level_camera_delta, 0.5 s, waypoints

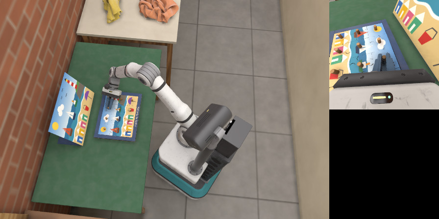R -333 1528 664, -25 59 -77, -95 0 30, 10. Base. Camera 1560, 1 92 39, 100 -1 0

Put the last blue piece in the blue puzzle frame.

R500500500500500500524 B500500500
